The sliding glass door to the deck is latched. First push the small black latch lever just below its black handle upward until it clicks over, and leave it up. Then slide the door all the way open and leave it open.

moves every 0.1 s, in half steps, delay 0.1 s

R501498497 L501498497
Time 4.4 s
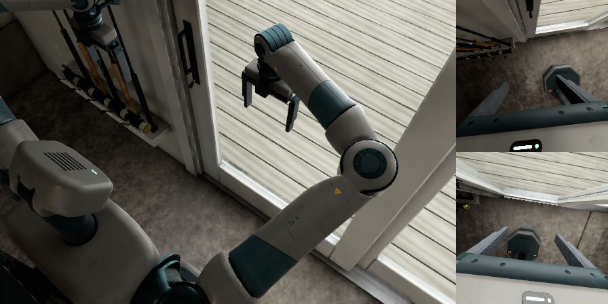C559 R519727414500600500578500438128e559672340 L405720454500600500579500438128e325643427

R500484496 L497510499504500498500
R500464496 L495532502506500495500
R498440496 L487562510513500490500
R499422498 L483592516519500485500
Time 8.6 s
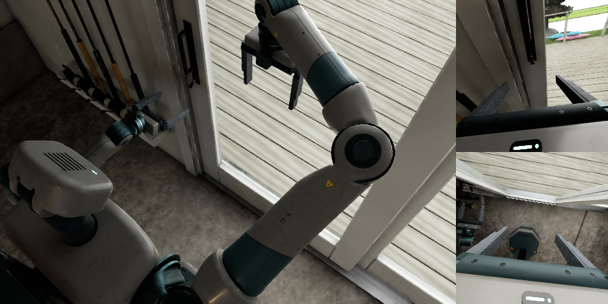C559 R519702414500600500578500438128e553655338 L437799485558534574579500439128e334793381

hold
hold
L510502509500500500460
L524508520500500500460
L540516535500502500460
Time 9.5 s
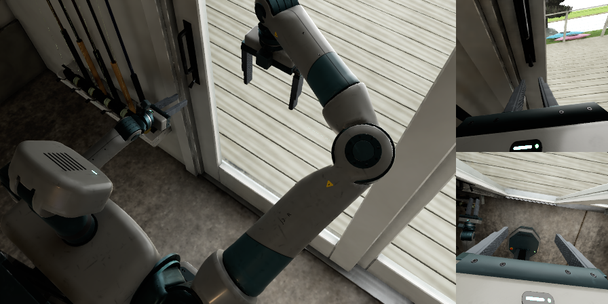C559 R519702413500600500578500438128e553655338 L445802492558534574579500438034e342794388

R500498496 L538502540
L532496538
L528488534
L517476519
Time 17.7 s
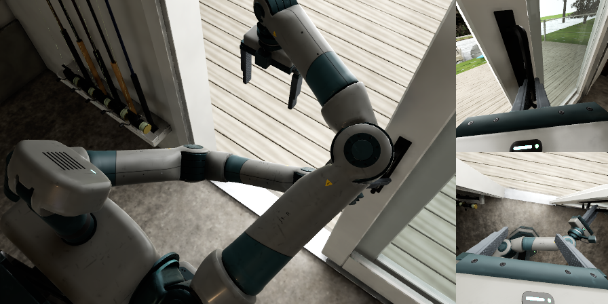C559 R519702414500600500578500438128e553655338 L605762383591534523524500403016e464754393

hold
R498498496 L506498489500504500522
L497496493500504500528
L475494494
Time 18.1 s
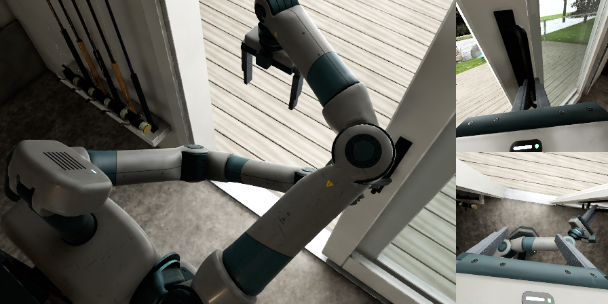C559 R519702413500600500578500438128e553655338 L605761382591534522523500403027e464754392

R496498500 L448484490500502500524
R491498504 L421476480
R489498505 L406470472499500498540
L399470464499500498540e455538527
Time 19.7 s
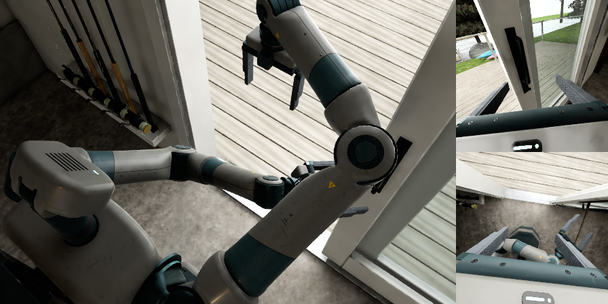C559 R520702413500600500578500438128e553655338 L579754372592535521522500402128e452765399

L496496500
hold
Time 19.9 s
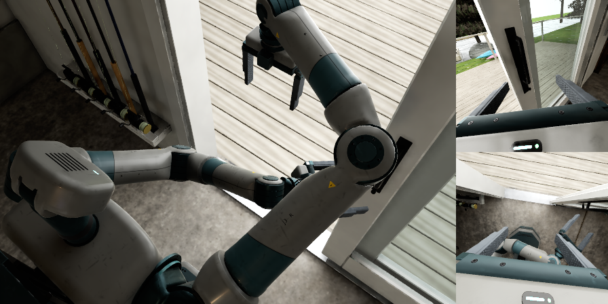C559 R520702413500600500578500438128e553655338 L579754372592535521522500402128e452765399

hold
L496498500
hold
hold
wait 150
done
